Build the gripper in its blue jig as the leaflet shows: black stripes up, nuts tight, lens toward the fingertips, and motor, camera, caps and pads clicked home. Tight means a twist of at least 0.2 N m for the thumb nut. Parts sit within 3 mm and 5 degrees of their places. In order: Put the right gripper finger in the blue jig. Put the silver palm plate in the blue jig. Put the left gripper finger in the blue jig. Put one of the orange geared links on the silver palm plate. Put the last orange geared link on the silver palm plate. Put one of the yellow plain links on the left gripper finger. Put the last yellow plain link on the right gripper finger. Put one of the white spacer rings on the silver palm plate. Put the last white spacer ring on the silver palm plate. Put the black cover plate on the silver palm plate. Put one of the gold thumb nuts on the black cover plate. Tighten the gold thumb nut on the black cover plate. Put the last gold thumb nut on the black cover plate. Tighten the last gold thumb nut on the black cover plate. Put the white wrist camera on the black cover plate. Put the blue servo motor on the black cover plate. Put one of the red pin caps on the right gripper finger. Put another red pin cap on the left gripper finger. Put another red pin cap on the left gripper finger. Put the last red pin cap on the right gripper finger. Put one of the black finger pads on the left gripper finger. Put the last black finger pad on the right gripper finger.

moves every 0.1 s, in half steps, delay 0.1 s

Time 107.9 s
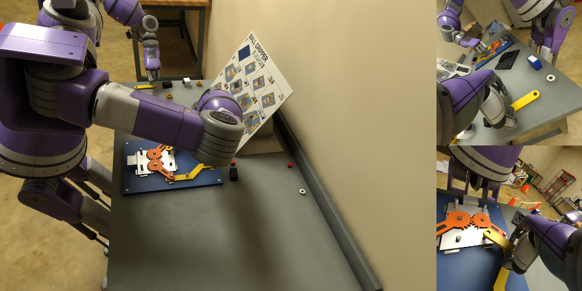C545 R483676430498600499411498546007t518531607i518561608m506544563r490543555e508601354 L444678517500600500472500596017t517476607i517430607m506456574r490459566e383587532

R501502498
R502506497497502501500
R501508498
R500506500
R502504501
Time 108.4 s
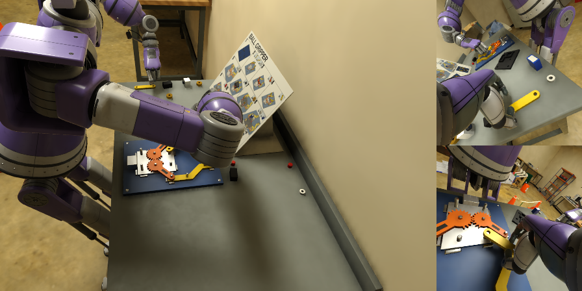C545 R483677429497600498412498547007t518531607i518561608m506544563r490543555e508602355 L444678517500600500472500596017t517476607i517430607m506456574r490459566e383587532

R502504501
R501504503
hold
R500504500
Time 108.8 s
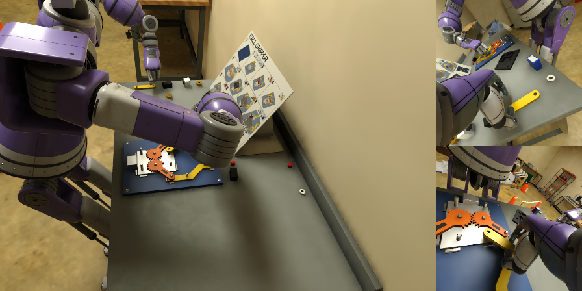C545 R483678430497600498412498547007t518531607i518561608m506544563r490543555e508602355 L444678517500600500472500596017t517476607i517430607m506456574r490459566e383587532

R499504497
R501504498t499508496i502490495m500501500
R503502499
hold
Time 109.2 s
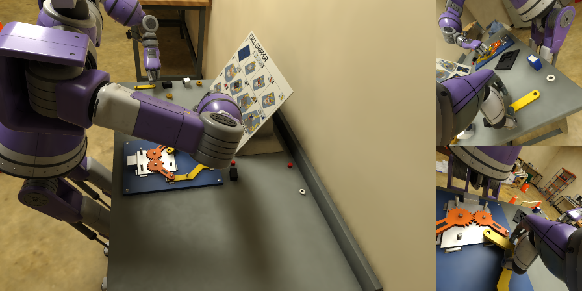C545 R483679429497600498412498547007t518531607i518561608m506545563r490543555e507603355 L444678517500600500472500596017t517476607i517430607m506456574r490459566e383587532

R500502500
hold
hold
hold
hold
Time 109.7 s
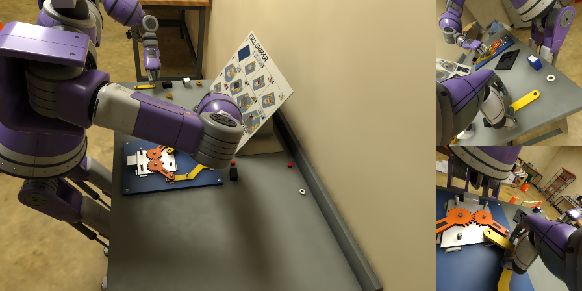C545 R483679429497600498412499547008t518531607i519561608m506545563r490543555e507603355 L444678517500600500472500596017t517476607i517430607m506456574r490459566e383587532

hold
R502506501
R502512501e499502504
R502514501e499502504
R502510501
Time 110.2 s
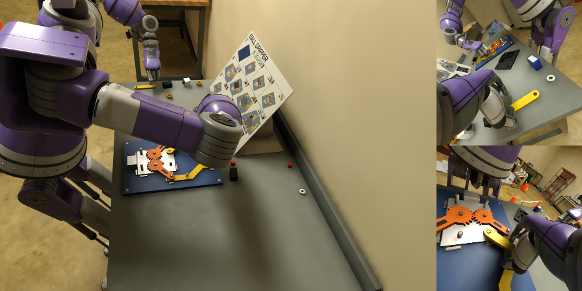C545 R483681429497600498412499547008t518531607i519561608m506545563r490543555e507603355 L444678517500600500472500596017t517476607i517430607m506456574r490459566e383587532

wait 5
Rt500504498i501495497
Rt500501500i500499500
R499498502t500499500i500501500
Rt500498500i500502500
Rt500497500i500502500
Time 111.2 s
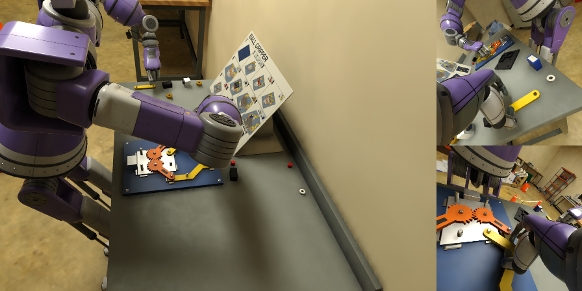C545 R483681429497600498412499547009t518530607i519563609m506545563r490543555e507604356 L444678517500600500472500596017t517476607i517430607m506456574r490459566e383587533

Rt500497500i500503500
Rt499495501i499506500m500499504r500498504
Rt499497499i499505499m500498507r500497506
Rt499498499i499503499m500498507r500497507
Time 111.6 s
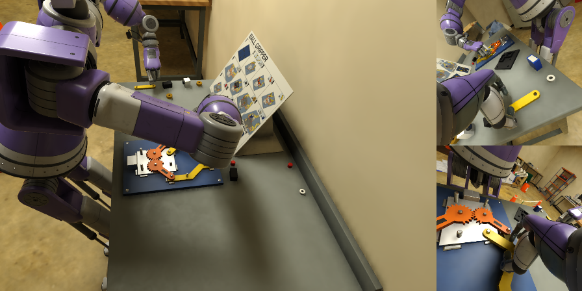C545 R483681430497600498412499547016t518526607i518568608m506545565r490542557e507604356 L444678517500600500472500596017t517476607i517430607m506456574r490459566e383587532

R501498498m500500506r500499506 L500498500
R508488491500510500500m500500504r500500505 L501490498
R518478483500522500500m500500503 L499486497
R533478469499538502500m500500502 L497498498
